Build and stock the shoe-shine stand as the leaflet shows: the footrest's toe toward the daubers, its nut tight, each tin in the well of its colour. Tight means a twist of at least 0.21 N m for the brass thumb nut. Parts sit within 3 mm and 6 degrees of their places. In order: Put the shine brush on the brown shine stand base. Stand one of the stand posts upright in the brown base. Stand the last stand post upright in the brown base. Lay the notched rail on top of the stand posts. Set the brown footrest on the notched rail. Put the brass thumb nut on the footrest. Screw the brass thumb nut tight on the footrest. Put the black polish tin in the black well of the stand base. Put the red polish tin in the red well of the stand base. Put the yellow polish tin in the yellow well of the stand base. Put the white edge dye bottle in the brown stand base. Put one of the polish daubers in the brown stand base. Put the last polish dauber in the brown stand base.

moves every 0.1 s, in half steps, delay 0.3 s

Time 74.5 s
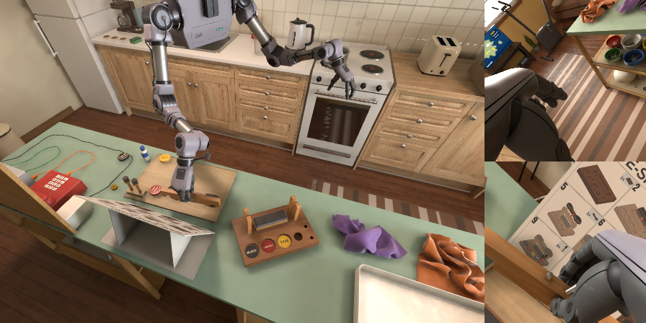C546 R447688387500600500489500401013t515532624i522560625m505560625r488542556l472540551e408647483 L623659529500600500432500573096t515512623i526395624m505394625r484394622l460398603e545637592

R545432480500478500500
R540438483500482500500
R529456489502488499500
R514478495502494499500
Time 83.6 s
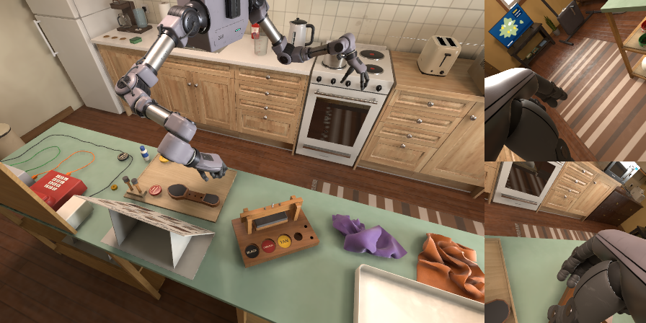C546 R467666391501600500587499549032t515524625i523571625m505571626r489540566l473538559e400606441 L648659551500600500421500561096t515512623i526395624m505394625r484394622l460398603e561637600

R442548519500448503500
R450542516500456503500
R458536513500464503500
R464530511501470502500
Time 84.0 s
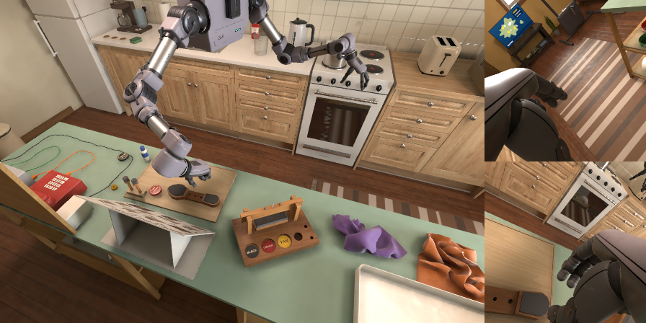C546 R451680397501600500553499585032t515524625i523571625m505571626r489540566l473538559e404614443 L648659551500600500421500561096t515512623i526395624m505394625r484394622l460398603e561637600

R477520506501480502500
R490510503
R498502501498498501500
R498500501
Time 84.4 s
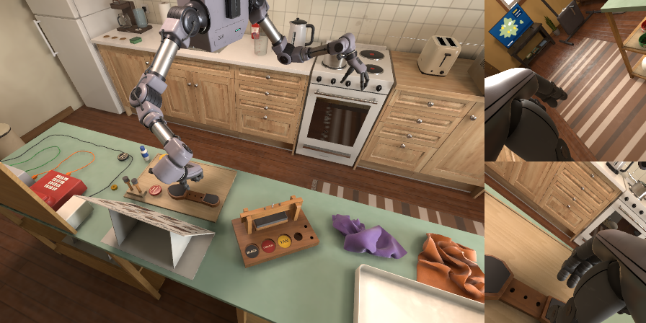C546 R443686399501600500533500594032t515524625i523571625m505571626r489540566l473538559e406618445 L648659551500600500421500561096t515512623i526395624m505394625r484394622l460398603e561637600

hold
hold
R502514499t500497500i500502500m500502500
R501530502t500494500i501506500m500506500
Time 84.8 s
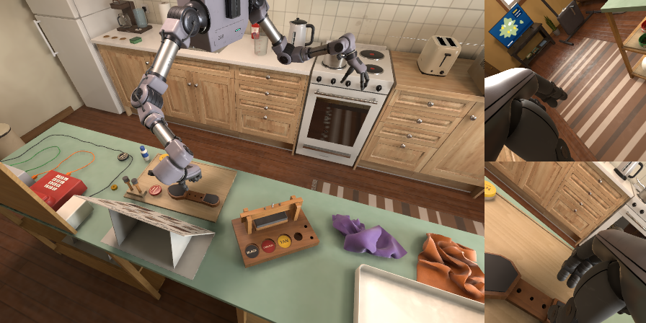C546 R442687400500600500529500596032t515524625i523571625m505571626r489540566l473538559e406618445 L648659551500600500421500561096t515512623i526395624m505394625r484394622l460398603e561637600

R502542503t500491500i501509500m500509500
R501544502t500490500i501509500m500509500
R503542500
R501536502
